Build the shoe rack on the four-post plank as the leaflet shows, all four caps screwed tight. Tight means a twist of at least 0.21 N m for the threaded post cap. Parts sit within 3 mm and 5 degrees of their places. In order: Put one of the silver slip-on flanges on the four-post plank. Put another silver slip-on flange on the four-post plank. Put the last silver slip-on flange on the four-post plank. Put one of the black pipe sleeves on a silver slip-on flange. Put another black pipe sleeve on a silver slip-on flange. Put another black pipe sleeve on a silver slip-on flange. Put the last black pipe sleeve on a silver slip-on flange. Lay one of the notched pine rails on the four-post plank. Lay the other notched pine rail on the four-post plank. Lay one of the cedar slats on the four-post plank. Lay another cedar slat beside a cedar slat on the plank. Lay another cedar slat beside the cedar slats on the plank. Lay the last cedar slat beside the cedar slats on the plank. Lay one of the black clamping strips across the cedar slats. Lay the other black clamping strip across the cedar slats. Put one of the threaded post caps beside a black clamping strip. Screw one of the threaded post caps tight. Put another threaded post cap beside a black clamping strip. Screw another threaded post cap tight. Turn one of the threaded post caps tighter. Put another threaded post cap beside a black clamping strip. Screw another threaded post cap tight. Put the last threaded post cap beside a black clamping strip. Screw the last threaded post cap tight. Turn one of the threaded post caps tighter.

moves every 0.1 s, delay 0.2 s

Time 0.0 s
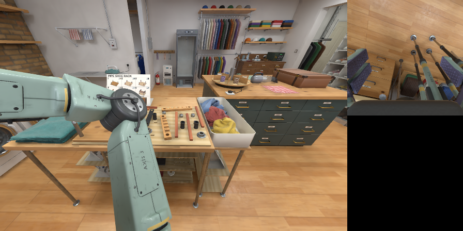C532 R413560253500600500595500531120e463541315

hold
B503501500
B510503499
B520507499
B531510498
B540513498
B548516497
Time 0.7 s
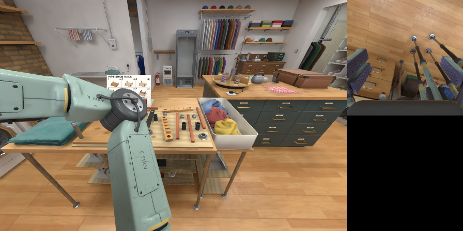C532 R413560253500600500595500531120e464541314

B554518497
B558519497
B562521496
B564521496
B564521496
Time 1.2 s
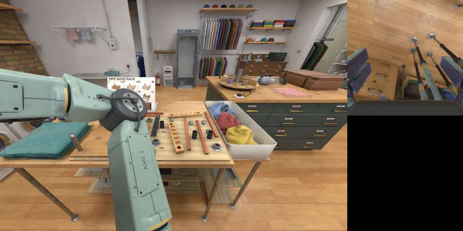C532 R413560253500600500595500531120e465541313

B560520496
B557519496
B552517497
B545515498
B538512498
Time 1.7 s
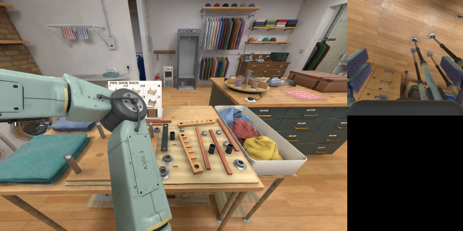C532 R413560253500600500595500531120e465541313

B527509498
B518506499
hold
hold
hold
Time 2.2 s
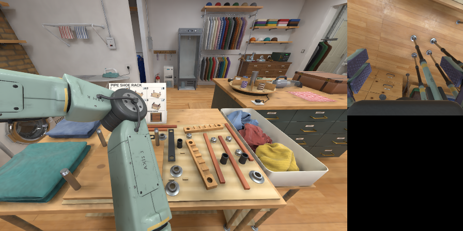C532 R413560253500600500595500531120e464541315

hold
hold
hold
hold
R508503507500501500460
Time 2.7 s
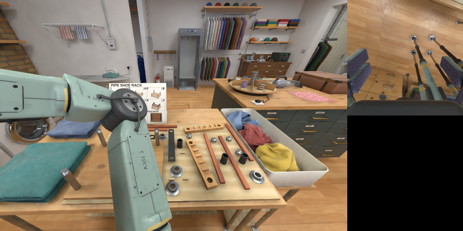C532 R413560253500600500595500531120e463541315

R518506516500502500460
R529510526500503500460
R538513532500504500460e547518520
R544513536500505500460e563515517
R547512537500505499460e571512510
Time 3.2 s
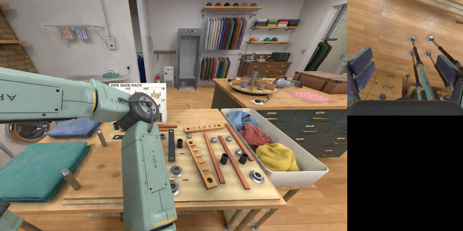C532 R422563261500600500596500528105e471545320

R546511538500505499464e576511502
R543511539500504499500e577510494
R543511539500504499500e576510485
R545512539500505499500e577510477
R545513538501505499500e572510470
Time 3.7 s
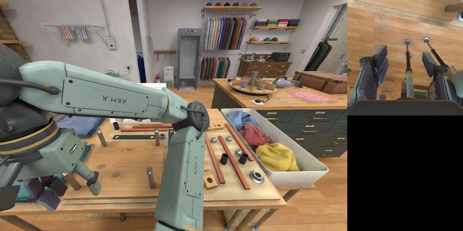C532 R446570282499600499598501519060e509553324

R545513538501505499500e566509464
R545513538500505499500e559511461
R546513540501505499500e552509458
R546514540501505499500e547500451
R545515538501505500500e541491445
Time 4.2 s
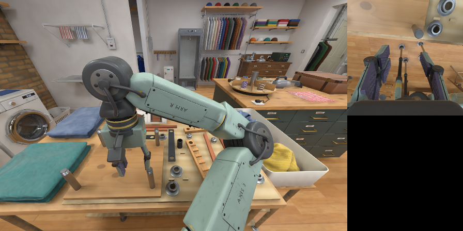C532 R471577303500600499600500510056e547559308

R543520537501504500500e532485444
R541527536501504499500e523484450
R533537531501504499500e515492465
R523544523501503500500e511500477
R513546514e508509489
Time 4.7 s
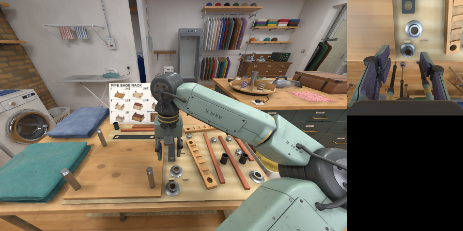C532 R494589323500600499600500501056e567556281

R505541507e506514497
R501531502
R500518500
R500509500
hold
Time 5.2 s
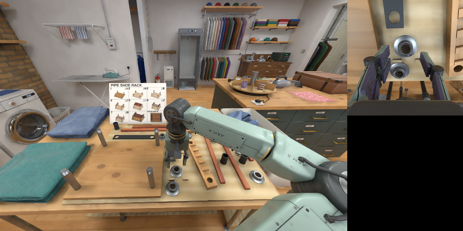C532 R500610328500600499600500500056e571560275

hold
hold
R500507500
R500514500
R500516499
R500515498
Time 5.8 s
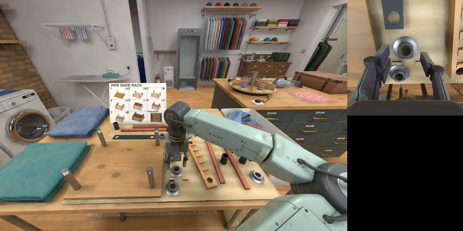C532 R500612328500600500600500500056e572562275

R500511499
R500507500
R500504500
hold
R500500500
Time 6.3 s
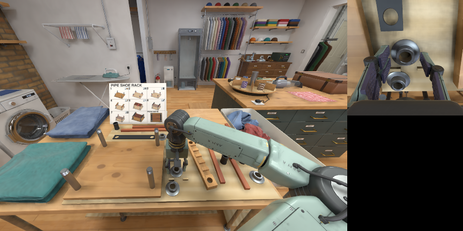C532 R500619327500600500600500500056e573566275

hold
R500500500500500500460
R500500500500500500460
R500500500500500500460
R500500500500500500460
R500500500500500500460
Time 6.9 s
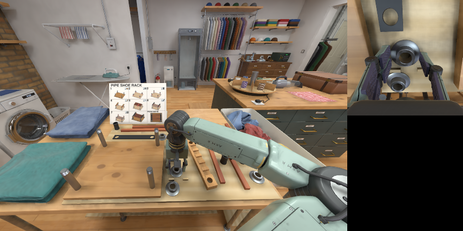C532 R500620327500600500600500500050e573566275

R500500500500500500466
hold
hold
R500498500
R499491501
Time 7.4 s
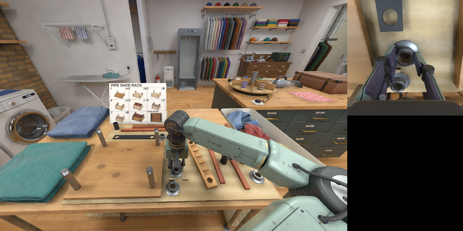C532 R500620327500600500600500500033e573566275

R495482502
R482476503
R468473504
R456475504
R451479504
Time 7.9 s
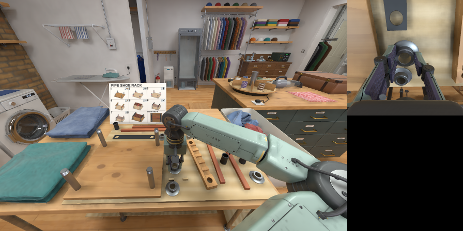C532 R496613328500600500600500500033e571562278

R449481501e467477534
R450482498e467486534
R450482496e465495536
R454484496e466493530
R465488496e473490519
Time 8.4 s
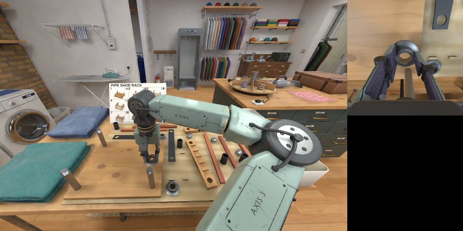C532 R470601329501600500600499500033e554551297

R477492497
R489497499
hold
hold
hold
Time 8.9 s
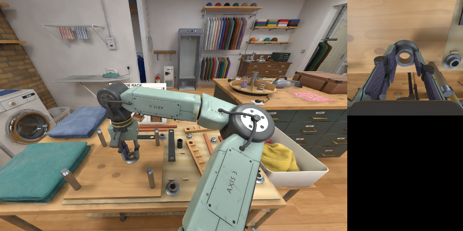C532 R454596327500600500600500500033e541547307

R490496496e492504508
R478491492e481506517
R463486486e467496519
R452482481e454493522
R446480477e446493522
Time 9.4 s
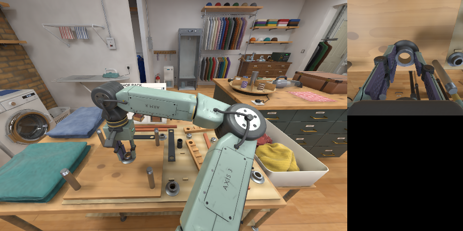C532 R449594326500600500600500500033e537549311

R444479477e444488516
R444479478e441493514
R447481478e442497511
R454489481
R461497483
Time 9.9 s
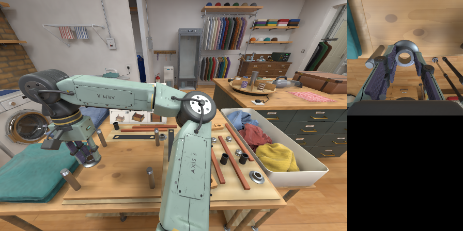C532 R421584314501600500600499500033e508544321

R476506490
R490512496
R498510500
hold
hold
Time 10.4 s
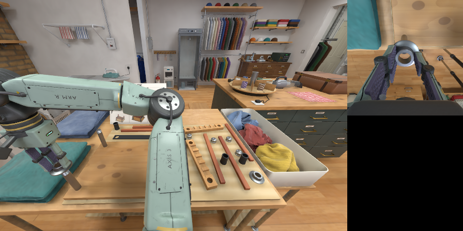C532 R404584307500600500600500499033e490543322

hold
R500502500
R499504500
R499505500
R500504500
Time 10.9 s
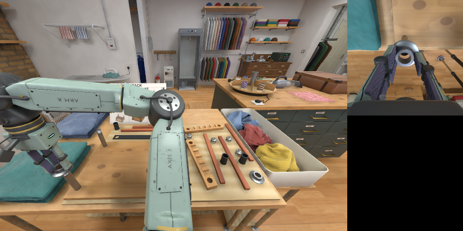C532 R404585307500600500600500500033e490544322

R500504500
R499506500
R499511499
R499517499
R499527499
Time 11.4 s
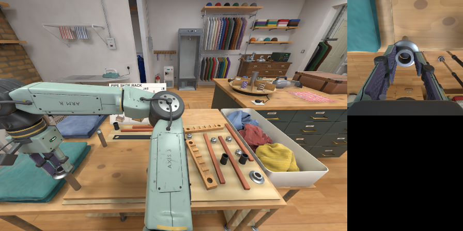C532 R403589307500600500600500499033e490545323

R499537500
R499543499
R499542498
R499533498
R500522498
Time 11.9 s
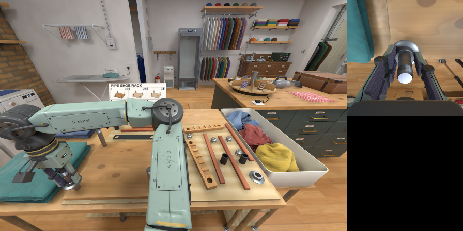C532 R403607307500600500600500499033e491552326

R500511498
R500504499
hold
hold
R499502499499500500519
hold
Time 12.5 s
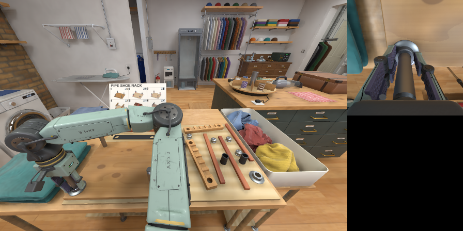C532 R403615307500600500600500499033e491557328

R500501499500500500500
hold
hold
hold
R500494501
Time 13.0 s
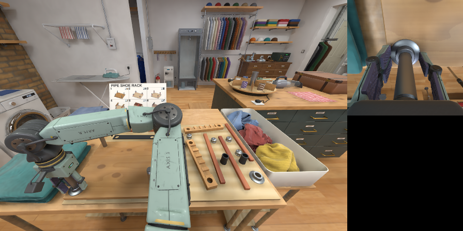C532 R403616306500600500600500500052e491557328

R500483501
R500469501
R500454500
R502445499
R506441499
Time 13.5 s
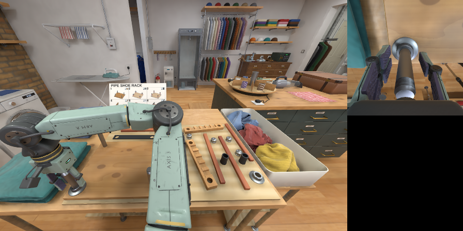C532 R403608307500600500600500499052e491554327

R518447501
R535457503
R549473503e545493491
R558487502
R561497502
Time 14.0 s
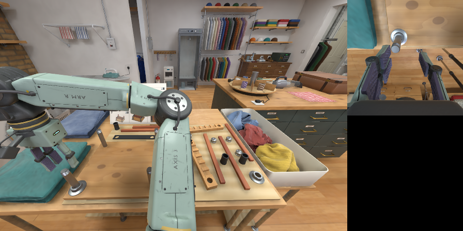C532 R411580307500600500600500500052e497543322

R563501503
R565502503
R564503501e561509473
R563503500e562503462
R561502500e557502455
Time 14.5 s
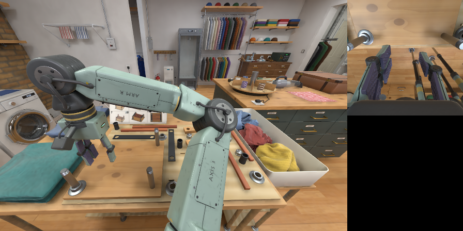C532 R444576308499600500600501500052e528549316

R561504501e555502447
R561506501e551502441
R559513500e545505438
R554524501e538508438
R541537502e528513450
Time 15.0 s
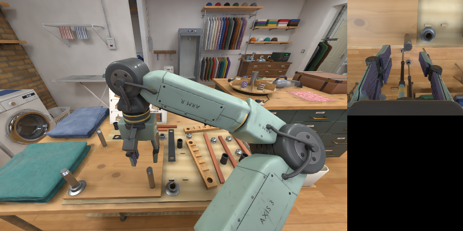C532 R477578308499600500600501500052e559551290

R524549500e518513465
R512553500e512508475
R505547500e507508487
R501536500
R499525500
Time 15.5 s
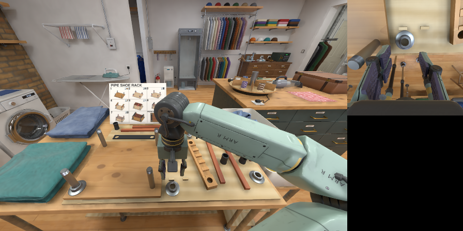C532 R496600309500600499600500500052e573557266

R499513500
hold
hold
R500500501
hold
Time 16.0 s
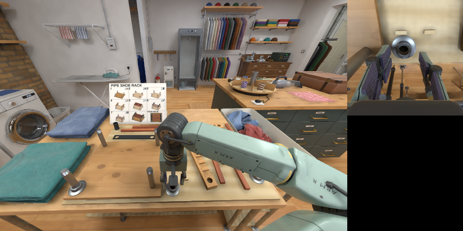C532 R496612309500600500600500500052e575562266

R500503500
R499509500
R499514501
R499517501
R500514500
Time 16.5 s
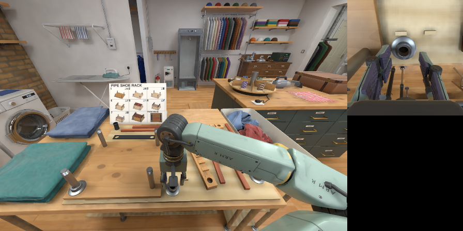C532 R496613309500600500600500499052e575562266

R500509500
R499505500
hold
hold
hold
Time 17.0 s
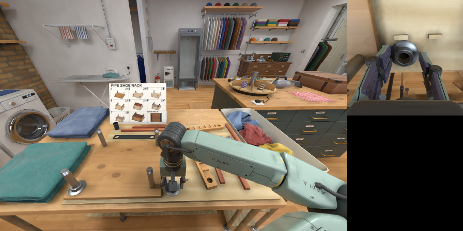C532 R496620309500600500600500500052e575565267

R500500500500500500460
R500500500500500500460
R500500500500500500460
R500500500500500500460
R500500500500500500462
hold
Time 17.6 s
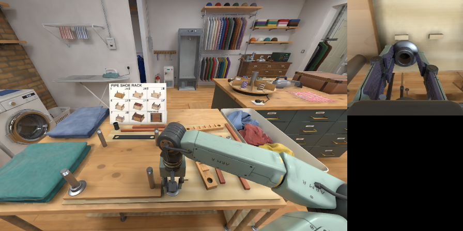C532 R496620309500600500600500500039e575565267

hold
hold
R501494500
R501484501
R500469501
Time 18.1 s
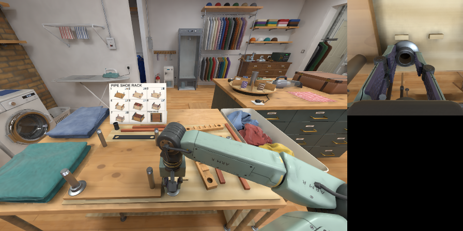C532 R496620309500600500600500500034e575565267

R499455500e495478497
R498446500e492473498
R496441501500500500500e490472501
R487448501e485470509
R473459499e480475525
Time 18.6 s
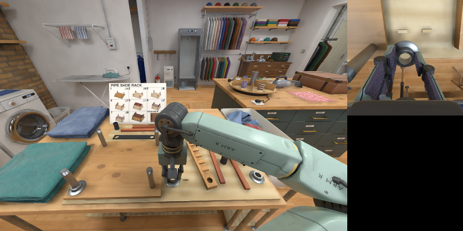C532 R496601309500600500600500500034e573556266

R463472498e477488542
R461490499e477496544
R468502499e481498533
R480507499e489500519
R491507499
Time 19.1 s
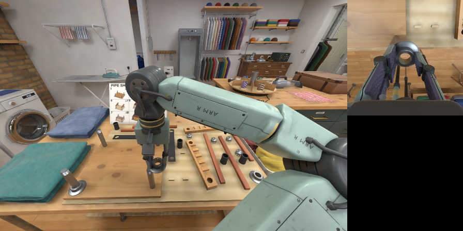C532 R481582309501600500600499500034e563547281

R498504500
R500501500
hold
hold
R500501500
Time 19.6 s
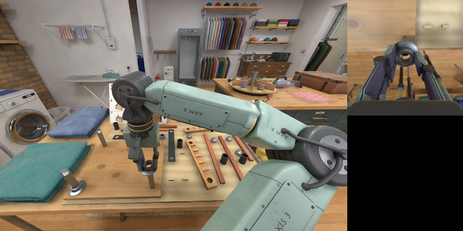C532 R476585309500600500600500499034e560547286

R500503500
R500504500
R500505500
R501505500
R501505500
R500510501
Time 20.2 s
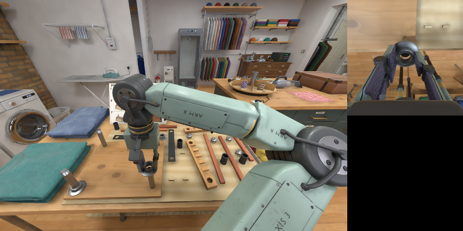C532 R476586309500600500600500500034e560548286

R500517501
R501528499
R502537499500500500500e507514500
R501543499e506515501
R501542500e504514503
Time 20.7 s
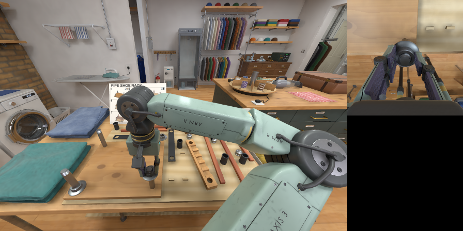C532 R476595309500600500600500500034e562552287

R500531500
R500521500
R500512500
R500504500
hold
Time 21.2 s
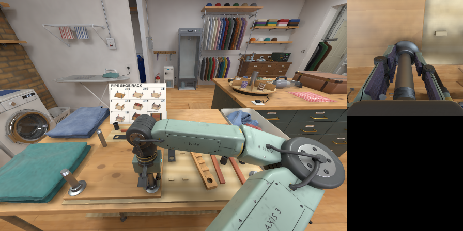C532 R476614309500600500600500500034e564559289

hold
R500502500500500500523
hold
hold
hold
hold
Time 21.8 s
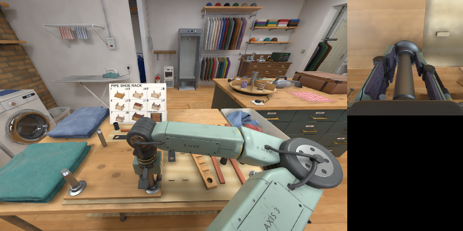C532 R476615309500600500600500500038e564559289

hold
R500494500
R501483500
R501468500
R500453500
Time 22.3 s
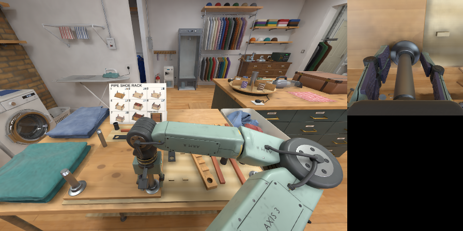C532 R476615309500600500600500500057e564559289

R502444501e493478494
R505443502499501499500e494476491
R518452502499504500500
R537468504500507500500
R552486505500509500500e524511462
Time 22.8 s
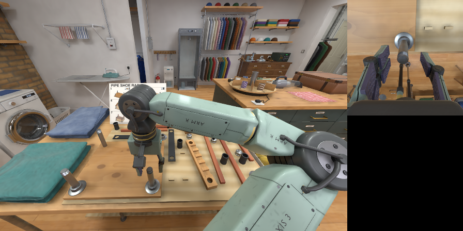C532 R477589309500600500600500499057e561549285

R558501506499510499500e525508449
R558511505499510499500e520503442
R558514505500511499500e516505443
R559516505500511499500e510502445
R559518506500510499500e508508454
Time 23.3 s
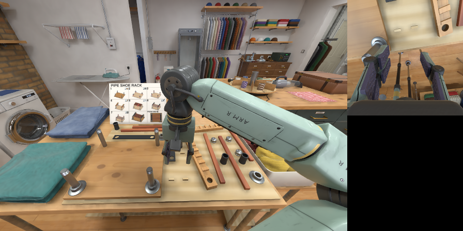C532 R503583312500600499599500483057e572552262

R560519507500510499500e504505459
R560520508500511499500e501502464
R561518507501511499500e502508472
R560517506501510499500e504515480
R560516506500510499500e505519488
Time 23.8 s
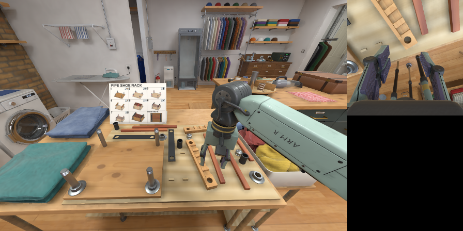C532 R535592315499600499593500464057e576555239

R560516506500511499500e506524494
R557517506500511499500e506525498
R556519505500510499500e504519499
R552519505500509499500e501507497
R544516505501508498500e499496498
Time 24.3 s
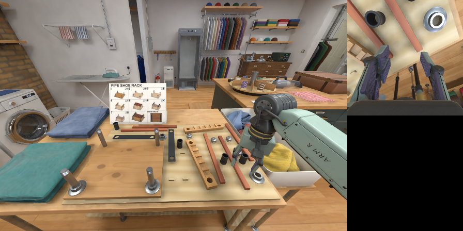C532 R567601319499600500584501446057e579566233

R533514504501506498500e499495499
R520514502500504499500
R509512501
hold
R500501500
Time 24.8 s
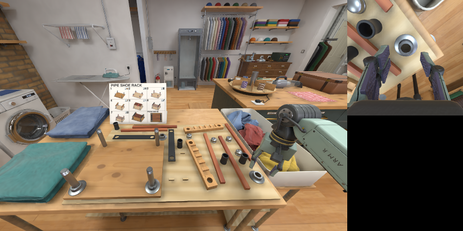C532 R588609321499600500576500436057e579567233

hold
hold
R499507499e502511499
R498515499e504524499
R499519500e503522498
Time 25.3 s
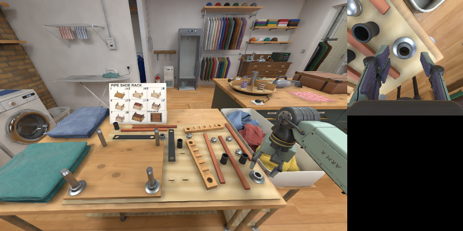C532 R588611321500600500576500435057e579568233

R500517500e502519499
R500513499e502515500
R499508500
hold
R500502500
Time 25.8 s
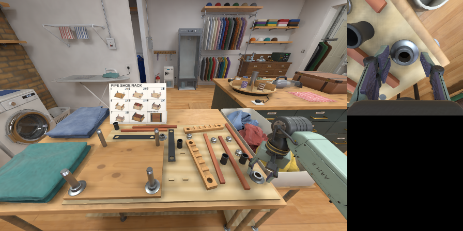C532 R588620320500600500576500435057e581579233

R500500500
hold
R500499500500500500460
R500500500500500500460
R500500500500500500460
R500500500500500500460
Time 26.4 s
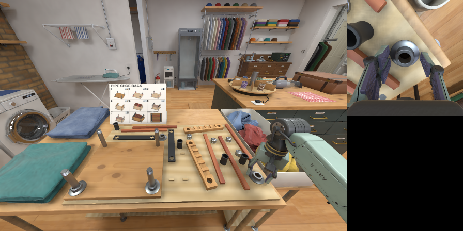C532 R587620320500600500576500435055e581580233

R500500500500500500460
R500500500500500500465
hold
hold
R500499500
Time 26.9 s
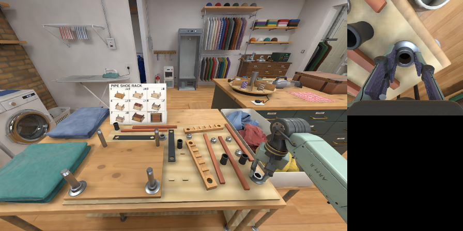C532 R587620320500600500576500435033e581580233

R499491500e499490500
R496481501e498480501
R485471506e495463504
R471465512e492455508
R460469515e493466513
